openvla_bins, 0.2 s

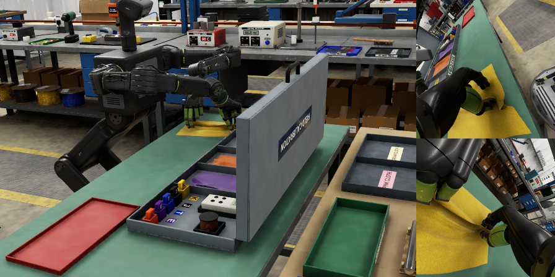R 93 -46 2065, 22 93 29, 44 -36 82, 0, tips 15 43 123, 24 58 125, 5 57 125, -10 43 56, -22 42 51. L -65 -64 2119, 9 94 34, 23 -35 91, 35, tips 15 -22 124, 24 -72 126, 7 -72 125, -10 -40 66, -21 -39 60. Base. Camera 679, -5 -94 -34

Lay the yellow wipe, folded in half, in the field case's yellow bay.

128 128 128 128 128 128 0 128 128 128 128 128 128 128 128 128 128 128 128 128 128 128 128 131 128 126 126 128 110 128 128 128 128 128 128 128 128 128 128 128 128 128 128 128 128 128 128
